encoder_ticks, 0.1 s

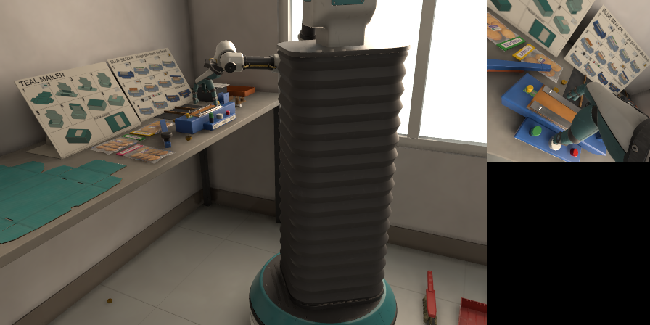R joints -10 24 108 -3 -69 48, 386 -399 884, 1 0 -100, 80 -61 1, 84, tips 15 -2 125, 23 94 127, 6 98 125, -10 41 66, -22 39 60. Torso joints 459. Base. Camera 395 1231 1277, -9 -92 -38, -99 11 -5
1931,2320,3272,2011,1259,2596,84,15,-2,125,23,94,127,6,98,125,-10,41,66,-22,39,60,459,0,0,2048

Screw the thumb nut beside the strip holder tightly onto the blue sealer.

1971,2339,3232,2051,1275,2559,68,15,8,125,23,88,125,6,87,125,-10,41,65,-21,39,60,459,0,0,2048
